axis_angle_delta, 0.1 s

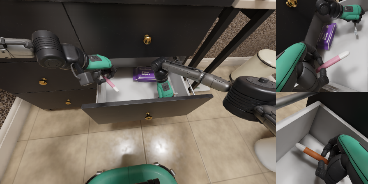R 564 -253 427, 9 -19 -98, -97 -22 -5, 2, tips 18 34 106, 18 57 107, 6 44 67, -10 41 60, -22 40 54. L 578 62 606, 1 1 -100, -62 78 0, 2, tips 18 -34 107, 19 -56 108, 7 -45 63, -10 -43 56, -22 -41 51. Base. Head -8 30. Camera 300 -12 973, 49 -12 -86, -12 -99 7

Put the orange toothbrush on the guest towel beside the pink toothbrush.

right position: -0.2 -0.4 2.3; rotation: 0.40 -0.13 -0.91 6.1; gripper: 0.0; thumb: -0.1 0.0 0.0; index: 0.0 -0.3 -0.1; middle: 0.0 0.0 0.1; little: 0.1 0.0 0.0
left position: 0.1 0.2 0.1; rotation: -0.04 -0.30 0.95 1.6; gripper: 0.0; thumb: 0.0 -0.5 -0.2; index: 0.1 0.6 -0.4; middle: 0.0 0.0 0.0; ring: 0.0 0.0 0.0; little: 0.0 0.0 0.0
base: 0.0 0.0 0.0
